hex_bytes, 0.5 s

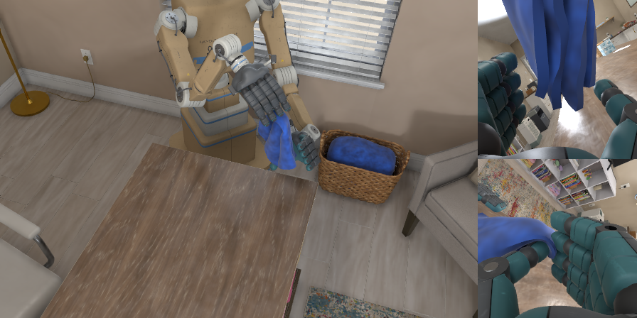R 117 992 1130, 58 53 -62, 1 -77 -64, 0, tips 0 -25 177, 43 2 183, 14 2 183, -14 2 183, -43 1 183. L 192 1243 1144, -39 -34 -86, -82 55 15, 105, tips 0 67 180, 43 -64 184, 14 -64 184, -14 -64 184, -43 -64 184. Camera 2145, 0 73 68, 100 0 0

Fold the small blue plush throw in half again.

800800800800800800FFF800800800800800800800800800800800800800800800800800800800800800521800800800800800800800800800800800800800800800
